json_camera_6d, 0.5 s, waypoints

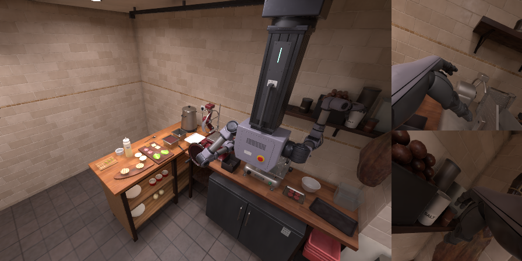R 1108 -113 1147, 56 63 53, 79 -60 -12, 76, tips 15 1 125, 25 92 125, 5 93 125, -15 92 122, -38 92 108. L 487 124 1603, 90 41 16, -22 72 -65, 96, tips 15 12 123, 26 -105 124, 5 -106 125, -16 -106 122, -40 -102 103. Base. Camera 2211, 3 -86 -50
{"right": {"position": [1.108, -0.113, 1.147], "rotation": [-0.238, -0.492, 0.837, 0.793, -0.596, -0.124], "gripper": 0.076, "thumb": [0.015, 0.001, 0.125], "index": [0.025, 0.092, 0.125], "middle": [0.005, 0.093, 0.125], "ring": [-0.015, 0.092, 0.122], "little": [-0.038, 0.092, 0.108]}, "left": {"position": [0.487, 0.124, 1.603], "rotation": [0.384, -0.553, -0.739, -0.218, 0.724, -0.655], "gripper": 0.096, "thumb": [0.015, 0.012, 0.123], "index": [0.026, -0.105, 0.124], "middle": [0.005, -0.106, 0.125], "ring": [-0.016, -0.106, 0.122], "little": [-0.040, -0.102, 0.103]}, "base": [0.000, 0.000, 0.000]}

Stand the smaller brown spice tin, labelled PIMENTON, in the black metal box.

{"right": {"position": [1.269, -0.104, 1.156], "rotation": [0.064, -0.644, 0.762, 0.954, -0.185, -0.237], "gripper": 0.076, "thumb": [0.015, 0.001, 0.125], "index": [0.025, 0.092, 0.125], "middle": [0.005, 0.093, 0.125], "ring": [-0.015, 0.092, 0.122], "little": [-0.038, 0.092, 0.108]}, "left": {"position": [0.487, 0.124, 1.603], "rotation": [0.385, -0.553, -0.739, -0.218, 0.724, -0.655], "gripper": 0.096, "thumb": [0.015, 0.012, 0.123], "index": [0.026, -0.105, 0.124], "middle": [0.005, -0.106, 0.125], "ring": [-0.016, -0.106, 0.122], "little": [-0.040, -0.102, 0.103]}, "base": [0.000, 0.000, 0.000]}
